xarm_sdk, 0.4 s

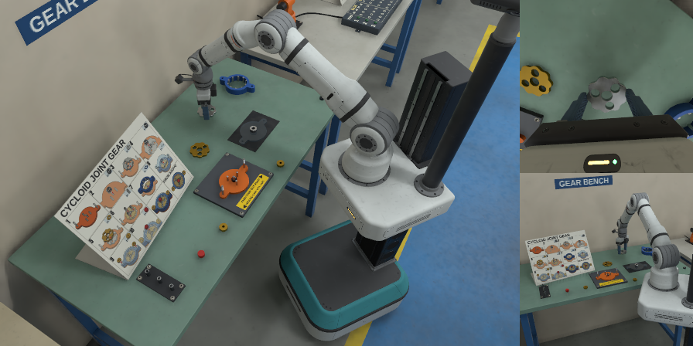R 401 -545 60, 0 0 -100, -38 -92 0, 72. Base. Camera 728 656 1199, -26 -57 -78, -91 42 0
arm.set_servo_cartesian([401.4, -544.9, 59.5, -179.9, 0.1, -22.4])
arm.set_gripper_position(554)
base.move(0.0, 0.0, 0.0)

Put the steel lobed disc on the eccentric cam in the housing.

arm.set_servo_cartesian([407.8, -480.0, 96.4, -179.9, 0.1, -12.8])
arm.set_gripper_position(480)
